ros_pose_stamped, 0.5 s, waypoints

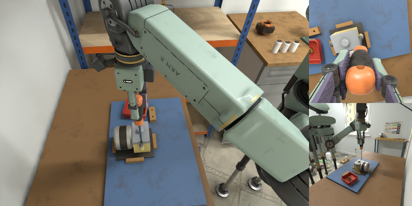R 677 -99 260, 0 0 -100, 37 93 0, 31. Camera 710 239 632, -16 -67 -73, -97 23 0
pose: {position: {x: 0.6770, y: -0.0988, z: 0.2601}, orientation: {x: 0.190, y: 0.982, z: 0.000, w: 0.001}}
gripper: {position: 0.0311}

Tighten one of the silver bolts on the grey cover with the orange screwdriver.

pose: {position: {x: 0.6762, y: -0.0938, z: 0.2602}, orientation: {x: -0.375, y: 0.927, z: 0.001, w: 0.001}}
gripper: {position: 0.0200}
